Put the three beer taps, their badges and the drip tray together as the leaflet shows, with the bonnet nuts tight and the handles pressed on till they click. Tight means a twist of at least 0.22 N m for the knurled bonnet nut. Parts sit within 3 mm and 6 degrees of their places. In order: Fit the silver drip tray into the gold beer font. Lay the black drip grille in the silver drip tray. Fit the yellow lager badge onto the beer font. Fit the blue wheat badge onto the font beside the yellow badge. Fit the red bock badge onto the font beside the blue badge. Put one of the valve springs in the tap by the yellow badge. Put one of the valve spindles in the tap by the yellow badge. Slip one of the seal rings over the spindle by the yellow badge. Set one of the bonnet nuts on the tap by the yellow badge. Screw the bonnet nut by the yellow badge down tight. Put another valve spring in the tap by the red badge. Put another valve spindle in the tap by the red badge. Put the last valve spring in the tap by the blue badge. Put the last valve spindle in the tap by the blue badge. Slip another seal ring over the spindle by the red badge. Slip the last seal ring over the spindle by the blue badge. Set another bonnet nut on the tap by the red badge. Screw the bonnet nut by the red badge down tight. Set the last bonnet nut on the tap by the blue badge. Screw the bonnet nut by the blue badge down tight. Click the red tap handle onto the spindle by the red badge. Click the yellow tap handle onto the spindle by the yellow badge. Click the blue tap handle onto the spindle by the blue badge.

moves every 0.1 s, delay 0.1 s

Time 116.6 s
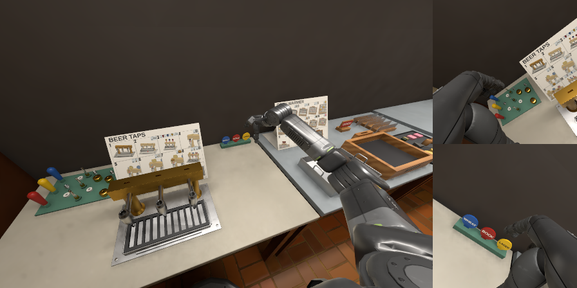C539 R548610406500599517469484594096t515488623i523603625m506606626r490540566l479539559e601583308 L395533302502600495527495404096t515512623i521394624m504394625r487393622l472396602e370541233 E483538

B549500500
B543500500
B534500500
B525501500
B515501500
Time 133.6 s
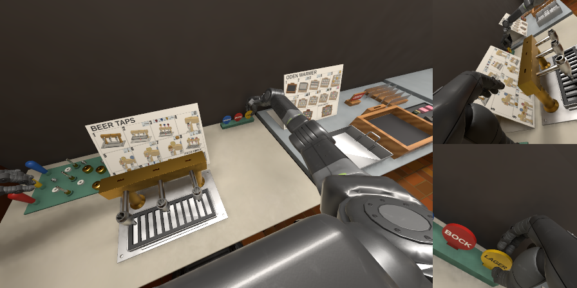C550 R555640429500599513464488593026t515526624i524567625m506567626r490540566l479539560e577583325 L382589282523596518425529441096t515512623i521394624m504394625r487393622l472396602e372549184 E480549

R500506500499500500500
R500506500
R500504501
R501503501
R500502500
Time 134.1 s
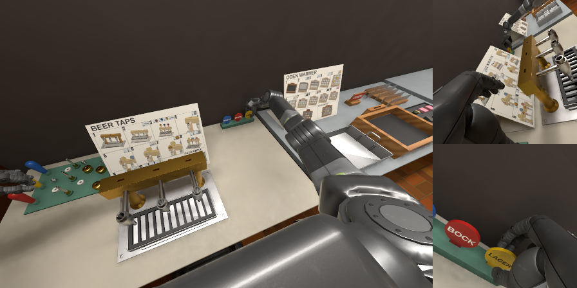C550 R555643429500599512464489593026t515526624i524567625m506567626r490540566l479539560e574583326 L382589282523596518425529441096t515512623i521394624m504394625r487393622l472396602e373549184 E480549

R500501499
hold
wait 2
Rt500501500i500499500m500497499
Rt500504500i500496500m500495499
Rm500495500
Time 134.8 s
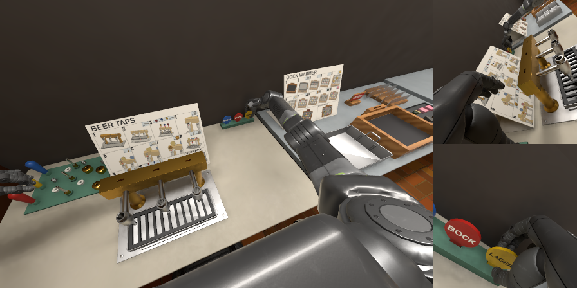C550 R555644429500599512464489593026t515526624i524567625m506567625r490540566l479539560e573583326 L382589282523596518425529441096t515512623i521394624m504394625r487393622l472396602e373549184 E480549

Rt500504500i500496500m500496500
Rt500503500i500496500m500496500
Rt500503500i500496500m500495500
Rt499503500i500495500
Rt499503500i500495500m500496500
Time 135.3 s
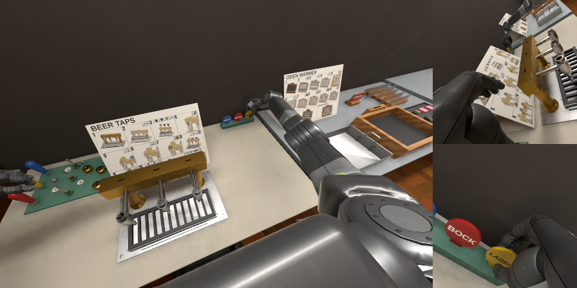C550 R555644429500599512464489593013t516532624i524561625m506559625r490540566l479539560e573583326 L382589282523596518425529441096t515512623i521394624m504394625r487393622l472396602e373549184 E480549

Rt500503500i500495500m500495500
Rt500504500i500495500
Rt500504500i500495500m501500500
Rt500504500i500495500m500501500
Rt500503499i499498499m500497499
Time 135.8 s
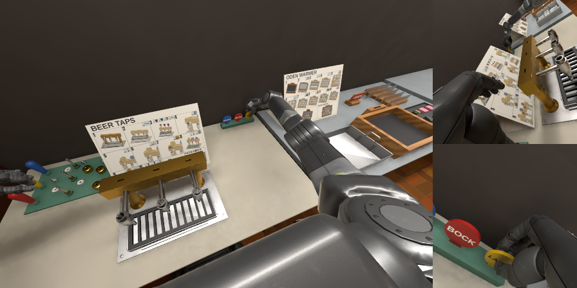C550 R555643429500599512464489593003t515536624i524554626m506554626r490540566l479539560e573583326 L382589282523596518425529441096t515512623i521394624m504394625r487393622l472396602e373549184 E480549

Rt501508497i498495497m499494498r500500498l500500498
Rt502513495i498493497m499492497r500500497
Ri498494497m500494497r500500497l500500497
Rt502514495i498493497m500494497r500500497
Rr500500497l501500498
